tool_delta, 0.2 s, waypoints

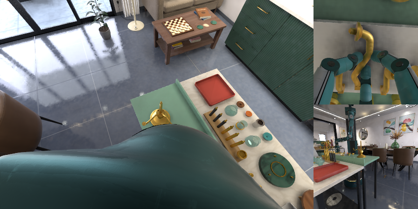R 302 894 -149, 0 100 0, 6 0 100, 17, tips 0 -14 155, 15 9 157, -16 9 156. Base. Camera 1700, 0 89 46, 100 0 0

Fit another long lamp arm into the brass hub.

R500500497500500500484t500516491i497499499m504498499 B500500500
